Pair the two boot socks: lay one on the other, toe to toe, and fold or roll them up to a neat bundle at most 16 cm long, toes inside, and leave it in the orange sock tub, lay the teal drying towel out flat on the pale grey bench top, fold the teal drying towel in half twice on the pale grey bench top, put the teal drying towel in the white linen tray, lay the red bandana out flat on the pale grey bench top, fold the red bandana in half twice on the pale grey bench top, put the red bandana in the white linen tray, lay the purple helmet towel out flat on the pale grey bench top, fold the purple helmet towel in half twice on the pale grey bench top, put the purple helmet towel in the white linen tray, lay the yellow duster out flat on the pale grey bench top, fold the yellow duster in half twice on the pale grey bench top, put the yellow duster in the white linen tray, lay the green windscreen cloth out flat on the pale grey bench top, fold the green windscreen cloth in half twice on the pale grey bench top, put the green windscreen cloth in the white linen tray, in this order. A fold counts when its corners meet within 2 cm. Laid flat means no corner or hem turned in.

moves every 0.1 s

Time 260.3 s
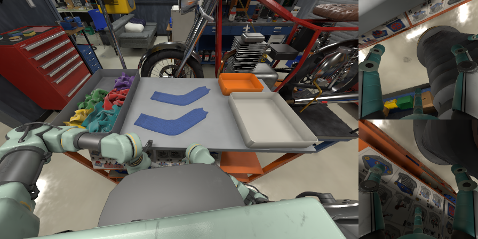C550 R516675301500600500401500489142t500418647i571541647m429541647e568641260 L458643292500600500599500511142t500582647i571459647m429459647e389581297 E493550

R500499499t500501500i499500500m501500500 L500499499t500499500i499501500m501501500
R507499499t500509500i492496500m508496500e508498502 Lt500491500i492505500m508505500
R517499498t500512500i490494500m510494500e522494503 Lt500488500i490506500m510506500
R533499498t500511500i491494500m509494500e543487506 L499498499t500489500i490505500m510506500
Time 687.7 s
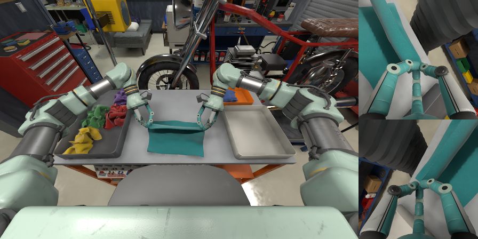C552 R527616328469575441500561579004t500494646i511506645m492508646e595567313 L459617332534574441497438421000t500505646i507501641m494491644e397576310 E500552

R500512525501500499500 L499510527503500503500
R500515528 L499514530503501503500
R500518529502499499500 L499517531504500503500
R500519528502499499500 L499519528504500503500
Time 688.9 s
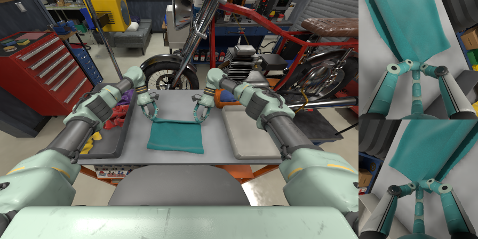C552 R527637353474580447500555583004t500494646i511506645m492508646e569576320 L458638358526582450499448415000t500505646i507501641m494491644e424579320 E500552

R501518509505499498500 L500517508505501502500
R501510504 L500510504
hold
R501500499
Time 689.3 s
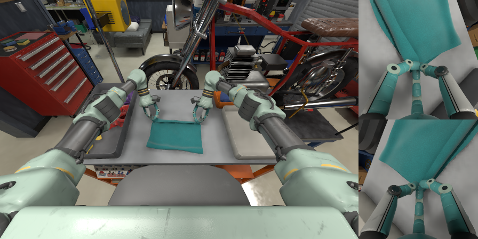C552 R527642356475583449500552585004t500494646i511506645m492508646e565578321 L458643361524585452499451413000t500505646i507501641m494491644e430581320 E500552

hold
hold
hold
R500489495501500500500 L499489494
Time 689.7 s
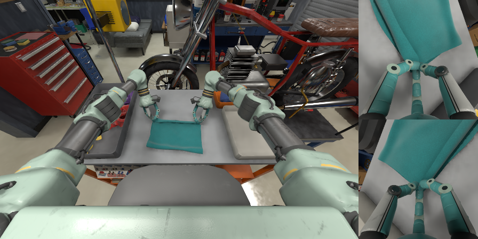C552 R527642356476583450500552585004t500494646i511506645m492508646e565578321 L458644361524585453499451413000t500505646i507501641m494491644e430581320 E500552

R501480491 L499480490500499500500
R501467486501501501500 L499467484500499499500e471497495
R502459481 L499459479499499499500
R502455477500501501500 L500454474498499498500
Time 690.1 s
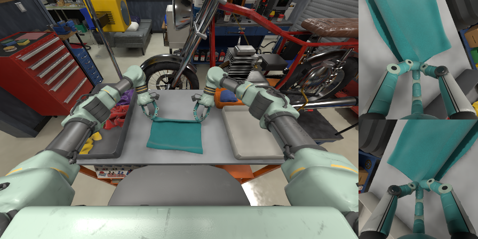C552 R527635353475583451500551586004t500494646i511506645m492508646e573574320 L458636358525585453500451413000t500505646i507501641m494491644e421580318 E500552

R502455474500501501500 L500454471
R502457470499501502500 L499456468497499498500
R502459468498501502500 L499458465497499498500
R502462465497501502500e528486491 L499461462496498498500
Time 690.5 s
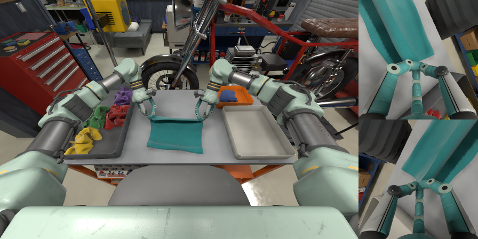C552 R527620344473583451500551586004t500494646i511506645m492508646e585567318 L458621348527583451500450414000t500505646i507501641m494491644e408575316 E500552

R502464463496501502500 L500463460495499498500
R502467461495502502500 L500466458494499498500
R502470459494502502500 L499469456494499498500
R502475456494501501500 L499476453494499498500
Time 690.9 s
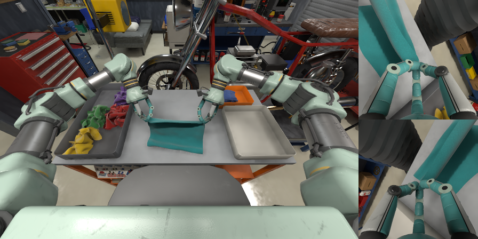C552 R528610332470580447500555583004t500494646i511506645m492508646e594563314 L458611335529580448500445416000t500505646i507501641m494491644e398570312 E500552

R501482452494501501500 L499483450494499498500e473491485
R500491451 L500493449495499499500
R501501450496501501500 L499503450495499500500
R501510452496500500500 L500514452496500500500
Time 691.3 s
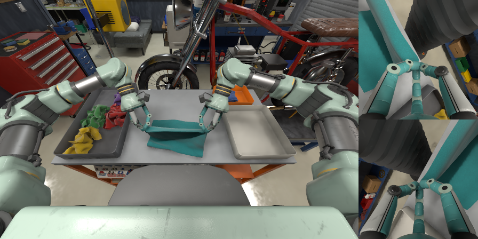C552 R527607317469577444500559581004t500494646i511506645m492508646e602562310 L458609320531577444500441419000t500505646i507501641m494491644e389568307 E500552

R502518458 L499522457496500500500
R501524473 L500528472
R501525492 L499529491
R501518515500500500500 L499521513500500500500
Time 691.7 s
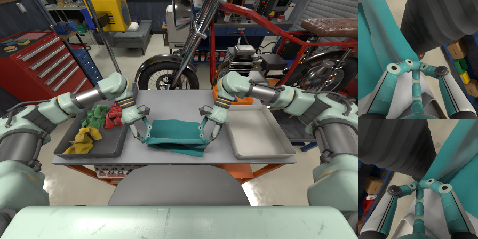C552 R528615310469576442500561580004t500494646i511506645m492508646e605568307 L458618313531576442500439420000t500505646i507501641m494491644e385574302 E500552

R502509532501500500500e484506509 L499511530501500500500e517506512
R501502544 L499502541e522499517
R501499548502500500500 L499499545502500500500
R499501549502500500500 L499500545502501501500
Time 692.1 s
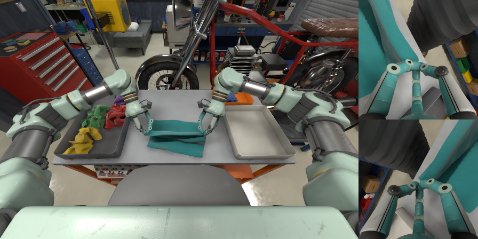C552 R528617322469576443500560580004t500494646i511506645m492508646e600569310 L458620323531576443500440420000t500505646i507501641m494491644e391576306 E500552

R499505547503500499500 L499503543502501501500
R499514544502499498500 L500511539502501502500
R500522540502499498500 L500518534502501502500
R500530535502498498500 L501527530502501502500
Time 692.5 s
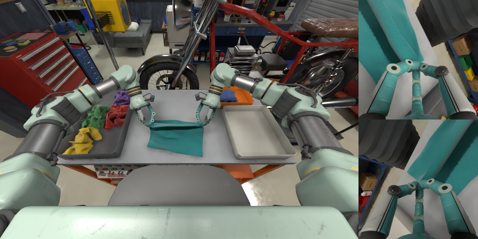C552 R527622338471578444500558581004t500494646i511506645m492508646e589569316 L458624339529578444500442419000t500504646i507501641m494491644e400574312 E500552

R500535531502499498500 L500533526502502503500
R500539525502498497500 L501537522502502503500
R500540521503498497500 L501538518502502503500
R499536514503498497500 L501533513502502503500
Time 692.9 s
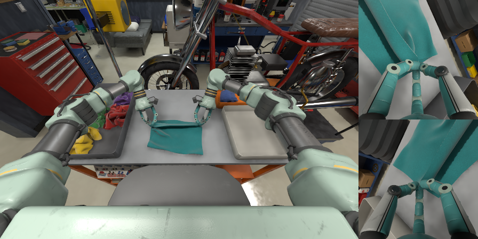C552 R527635347474579445499557582004t500494646i511506645m492508646e578574319 L458637346526579445500443418000t500504646i507501641m494491644e410579315 E500552

R500528509 L500526508
R500517503 L500515503e517511502
R501507500501500499500 L500507500e511508501
R500501499
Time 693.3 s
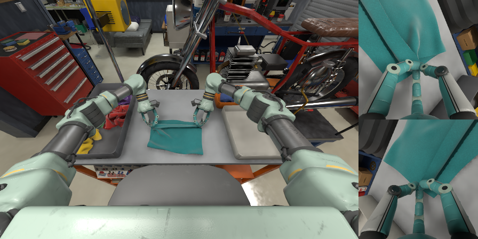C552 R527641349475580446500556583004t500494646i511506645m492508646e572578319 L458642348524580445500444417000t500504646i507501641m494491644e416583316 E500552

hold
hold
hold
R500490497 L500490498501500500500
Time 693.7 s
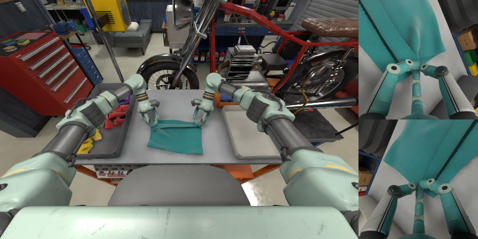C552 R527641349476580446500556583004t500494646i511506645m492508646e572578319 L458642348524580446500444417000t500504646i507501641m494491644e416583316 E500552

R500481495501500500500 L500481497
R501468491502501501500 L499467494502499499500
R501459487502501501500 L498458491503499499500
R502454483503501501500 L498453487503499499500
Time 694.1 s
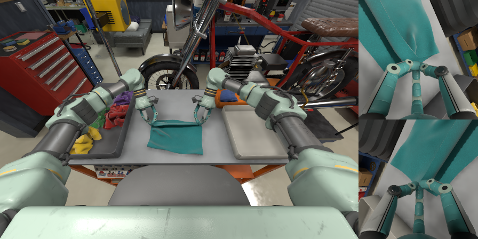C552 R527631347475581448500554584004t500494646i511506645m492508646e578574319 L458632347525581448500446416000t500504646i507501641m494491644e410579315 E500552

R501452479503501501500 L499451485503499499500
R501454474502501502500 L499452481502499498500
R501457470502501502500 L500453478502499498500
R501461467501501502500e528485490 L500456472502499498500e476482491
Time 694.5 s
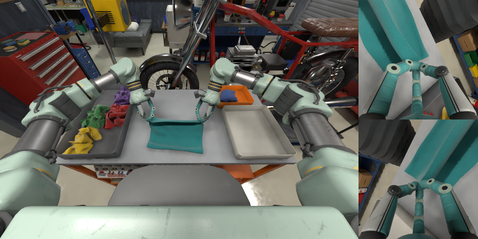C552 R527617339473583451500551586004t500494646i511506645m492508646e589566316 L458617341527583451500449414000t500504646i507501641m494491644e401570314 E500552

R500465463501501502500 L501460466501499498500
R500470460501501502500 L501465460
R501475458501501502500 L500469456500499498500
R501481455 L500476453501499498500
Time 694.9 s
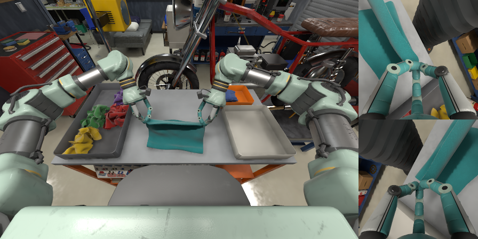C552 R527609329471583452500550587004t500494646i511506645m492508646e598562312 L458608331529583452500450413000t500504646i507501641m494491644e392565309 E500552

R501487453501501502500 L500483451501499498500
R501496450501501501500 L500493450502499499500e477505480
R501503449503501501500e522511483 L500501449503500499500e479510480
R501509449503500501500 L500509449503500500500e481515479
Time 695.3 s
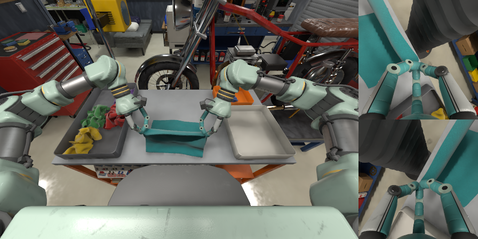C552 R527607312469584455500547588004t500494646i511506645m492508646e606562307 L458605314531584455500453412000t500504646i507501641m494491644e384566303 E500552

R502514450504500501500 L500515450504500500500
R502517453504500500500 L501520452504500500500
R502520456504500500500 L501524455504500500500
R502525461503500500500 L501530459
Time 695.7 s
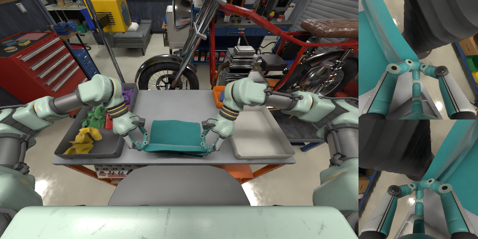C552 R527614298469586459500543590004t500494646i511506645m492508646e612567302 L458612299530586459500457410000t500504646i507501641m494491644e378572296 E500552

R502528467 L501534465502500500500
R501533473 L501539471
R500534479e501530489 L500541477500500500500e497532482
R500528490496500500500 L500535489496500500500
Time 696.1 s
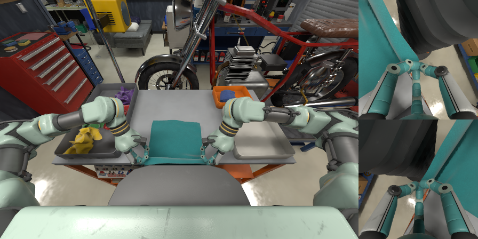C552 R528624290469586460500542591004t500494646i511506645m492508646e614574298 L459625291530586460500458409000t500504646i507501641m494491644e376580291 E500552

R500518503493500500500 L500524503493500499500
R500503521490500500500 L500510522491500500500
R499492534489500500500 L500500536490500500500
R499486543489500500500 L500495545489500500500
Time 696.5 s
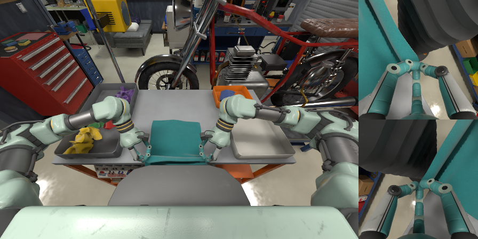C552 R527625296469581451500552585004t500494646i511506645m492508646e612577299 L459628297531582451500449414000t500504646i507501641m494491644e378584292 E500552

R500485546490500500500 L500493548489500500500
R501489547493500500500 L499493547e523493526
R501492547 L499494546496500500500
R501494547 L499495543
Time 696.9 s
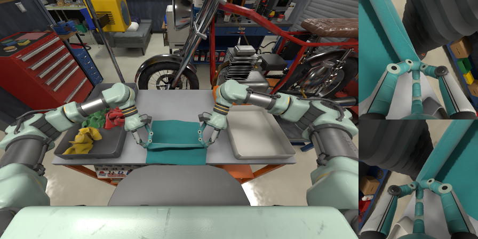C552 R528622311469577444500559581004t500494646i511506645m492508646e606573305 L458627312531577444499441419000t500504646i507501641m494491644e385581299 E500552

R500496546 L500497540
R500497539 L500498533
R500498530 L500498525
R500498518 L500499515
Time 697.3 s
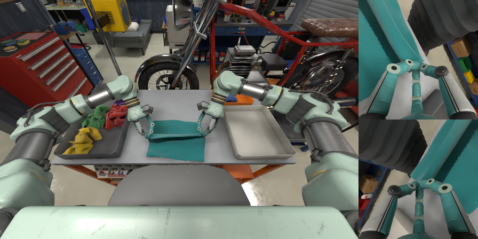C552 R528621324469577444500559581004t500494646i511506645m492508646e599570310 L459626323531577444499441419000t500504646i507501641m494491644e391579305 E500552

L500498506
hold
hold
hold
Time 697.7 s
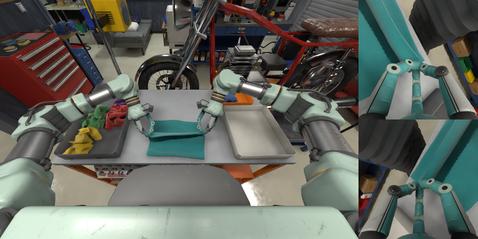C552 R527621325469577444500558581004t500494646i511506645m492508646e598570311 L459626324531577444500441419000t500504646i507501641m494491644e392578306 E500552

hold
hold
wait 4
R501500503500500499500 L500500503
R501503509 L499501507501500501500
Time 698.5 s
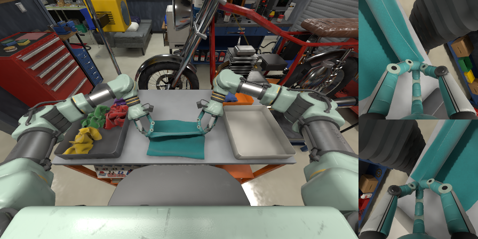C552 R528621326469577444500558581004t500494646i511506645m492508646e598570311 L459626325531577444500441419000t500504646i507501641m494491644e392578306 E500552

R500506517500499499500e483506508 L499504514
R499510522501499499500 L499506518501501501500
R499512524 L500508520501501501500
R499515523501499498500 L500510521501501502500
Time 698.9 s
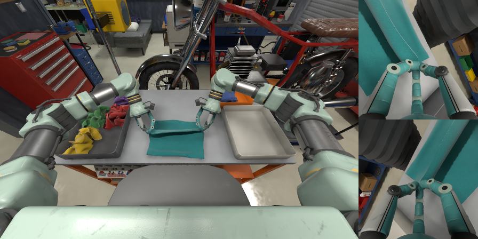C552 R527625333470578445500558581004t500494646i511506645m492508646e593572313 L458629331530578444500442419000t500504646i507501641m494491644e396578308 E500552

R500516522501499498500 L500512521501501502500
R500518520 L500513521501501502500
R501519520502499498500 L500515521502502502500
R501520519502499498500 L500516520
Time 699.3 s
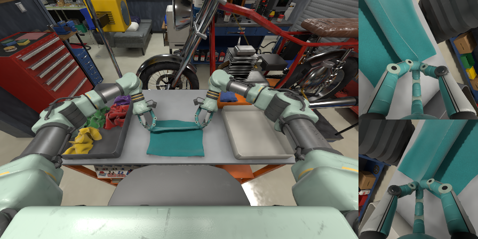C552 R527631340472579445500557582004t500494646i511506645m492508646e586574316 L458633338527579445500443418000t500504646i507501641m494491644e402579312 E500552

R500520518502498497500 L500517520502502503500e528510510
R500520515 L500518518e528510509
R500518511501499498500 L500516515
R500514508 L499513510501501502500
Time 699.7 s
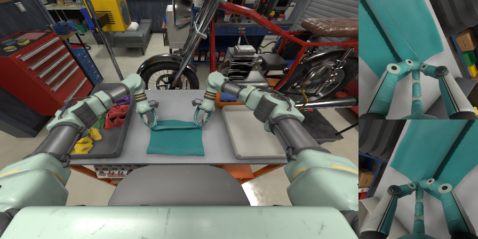C552 R527637345475580445500557582004t500494646i511506645m492508646e578576318 L458639344525580445500443418000t500504646i507501641m494491644e410582314 E500552

R500508504502499499500 L500507505
L500502501501500501500
hold
hold
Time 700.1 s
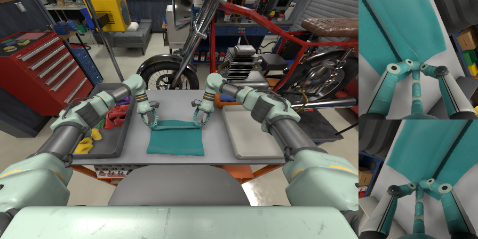C552 R527640347476581446499556583004t500494646i511506645m492508646e576578318 L458641345524580446500444417000t500504646i507501641m494491644e412582315 E500552

R501501500 L500500502501500500500
R501503503501500500500 L500503505502500500500
R501505504502500500500 L500505508
R501505505 L500505509502500500500
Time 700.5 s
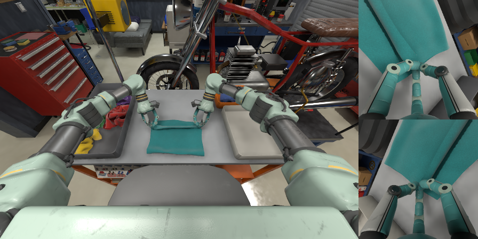C552 R527641348476581447499555584004t500494646i511506645m492508646e575578318 L458642348524581447500445416000t500504646i507501641m494491644e413583315 E500552

R501506504502501500500 L500505509502500500500
R501506503502500500500 L500505508503500500500
R501504502
R500501500 L500501502
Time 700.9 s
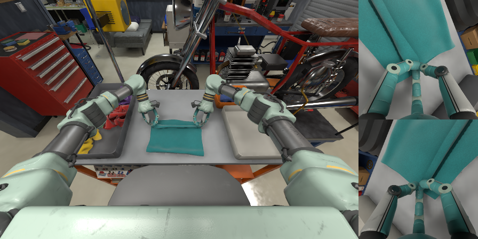C552 R527643349476582448499553585004t500494646i511506645m492508646e573579318 L458644350525582449500447415000t500504646i507501641m494491644e416583316 E500552

hold
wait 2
Rt500518489i479489486m521484484 Lt500484489i486504491m517516486
Rt500502496i492496494m507493493 Lt500500496i498497498m504508495
Rt500484500i508505500m490503500 Lt500518500i513489504m487498501
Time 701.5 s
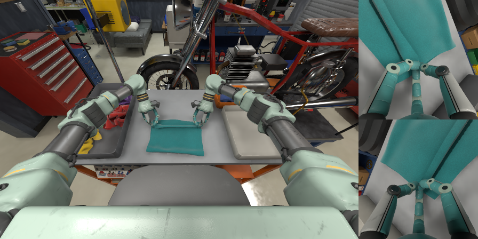C552 R527643350476582448499553585006t500492646i512505645m491508646e573579318 L458644351524582449500447415001t500506645i508502641m494491644e417583316 E500552

Rt500478500i513509501m484506500 Lt500523501i518486505m481495502
Rt500478501i514511502m482508501 Lt500522503i519482507m479493503
Rt500489501i510507502m488506502 L500499498t500511501i510490503m488495502
Ri504502501m496502501 Li503496501m496498501
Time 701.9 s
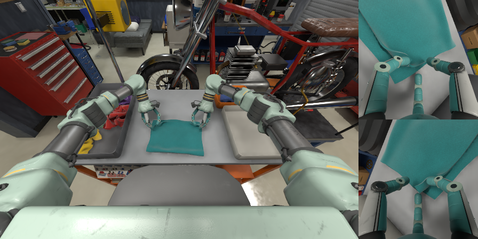C552 R527643350476582448499553585043t500470647i525515647m474515647e573579319 L458644351524582449500447415043t500529646i526485647m474486647e416583316 E500552

Rt500501500i501500500
Ri499499500 Lm501500500
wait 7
L501498498
hold
hold
hold
R501499503504500499500 L500498503503500501500
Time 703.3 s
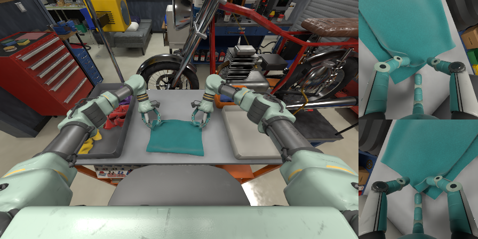C552 R527643350476582448499553585042t500471646i525514647m475514647e573579319 L458644351524582449500447415043t500529646i525485647m475485647e416583316 E500552

R501499509508500498500 L499498509507501502500
R502499518513499498500 L498497518513501503500
R503498523517499497500 L497498524517502503500
R505499526519499497500 L495498528519501503500
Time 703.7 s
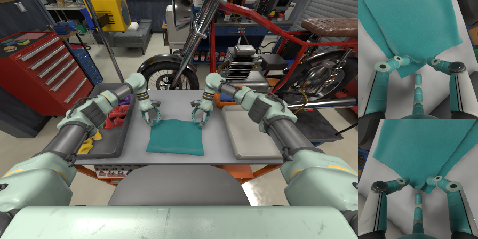C552 R528644355478588458500543590042t500471646i525514647m475514647e574578319 L458644356522588458500457410043t500529646i525485647m475485647e416583316 E500552

R506499525520499497500 L494498528520501503500
R508500523520499498500 L492498528520501503500
R509498521520499498500 L490497527521501503500
R510491517519500499500 L489490523519500501500
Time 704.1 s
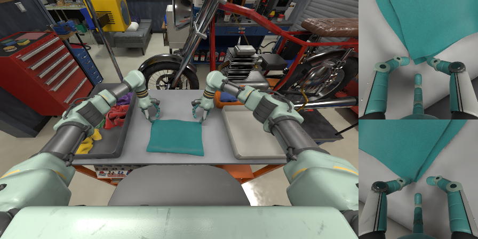C552 R530644364481596478500522597042t500471646i525514647m475514647e579578317 L455644366518596478500478403043t500529646i525485647m475485647e413583315 E500552

R511482514517500501500 L489483518517500499500
R510474509514500502500 L488475511514499498500
R509470506512500503500 L489472507512500498500
R506473502509500502500 L490474503509500498500
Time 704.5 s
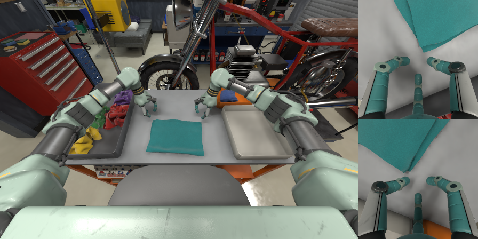C552 R533638368480598495500505600042t500471646i525514647m475514647e587575315 L452638372519598495500495400043t500529646i525485647m475485647e406581313 E500552

R504478501 L493479501506500499500
R502486500503500501500 L496487500
hold
hold
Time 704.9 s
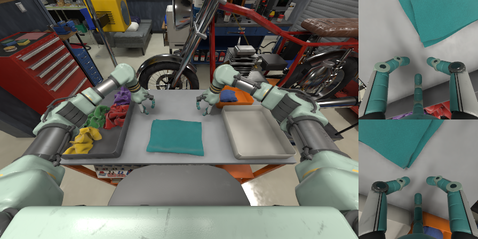C552 R534633369479598500500500600042t500471646i525514647m475514647e591573314 L450633373520598500500500400043t500529646i525485647m475485647e402580312 E500552

hold
hold
hold
R496499498501497500500t500505500i496498500m505497500 L503499497501504500500t500496501i495503500m505503500
R490499498502492501500 L506500496503509499500
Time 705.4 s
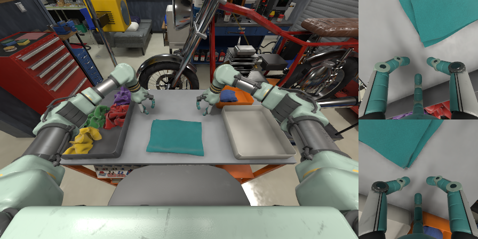C552 R534633369479598500499500600040t500472646i524514647m476514647e591573314 L450633373520598500499500400041t500529646i525486647m476486647e402580312 E500552

R483499498504487501500t500505500i496497500 L510501495504515499500t500495500i495503500
R479499497505483502500t500505500i496497500m505497500 L512502494505519498500t500494500i495503500m505503500e507511499
R476499497506480502500t500505500i496497500m505497500 L513502493506522498500t500494500i495503500m505503500e508512499
R475500496506479503500t500505500i495498500m505497500 L512503492506523498500t500495500i495503500m505503500e507513499
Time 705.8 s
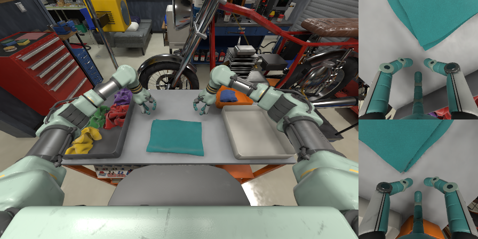C552 R529633369477597501485496599028t500478646i520511647m481511647e588574315 L453634372522598501484504401029t500523647i519489647m481489647e403582311 E500552

R475500497506479503500t500505500i495498500m505497500 L512502492506523499500t500494500i495503500m505503500
R475500497506479503500t500505500i495498500m505497500 L511503492506523499500t500494500i495503500m505503500
R475501497505479502500t500505500i495497500m505497500 L511503493506523499500t500494500i495503500m505503500
R476501496505479502500t500505500i495497500m505497500 L511503493506523498500t500494500i495503500m505503500
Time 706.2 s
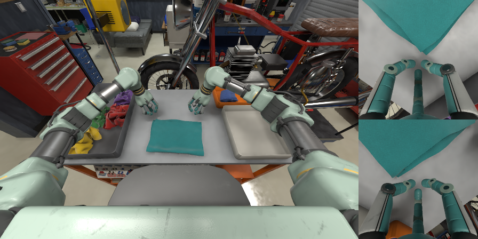C552 R520633368474596501460488591014t500485646i514508647m487507647e584577316 L457635370524597502456512411013t500514647i513493647m487493647e404585310 E500552

R476501496506479502500t500505500i495497500m505497500 L511503492506523498500t500494500i495503500m505503500
R477501496506479503500t500505500i495497499m505497499 L510503491506523498500t500494500i495503500m505503500
R476501496506479503500t500505500i495497499m506497499 L509503492506523499500t500494499i494503499m505503499
R477502495506479503500t500505500i495497500 L508503492506523499500t500498499i498501499m502501499
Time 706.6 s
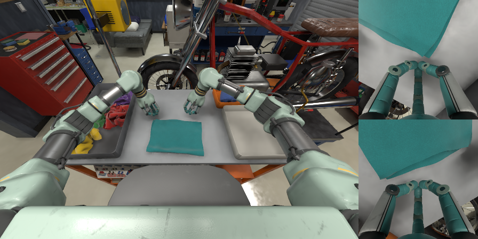C552 R512634368471596501440481578002t500491647i508505646m493504647e579579317 L461637368526596501435519426001t500508647i508496647m492496647e405588309 E500552

R477503495506479503500t500505500 L507503492506523499500t500495497i493504496m507504496
R478503495507479502500t500502499i498499499 L507503492506522499500t500491495i489507493m511507493
R477503495507478502500t500506497i493496496m508495496 L506503491506521499500t500488494i485509491m515509491
R475503494508478502500t500510495i488493493m513492493 L506503491506521499500i486509491
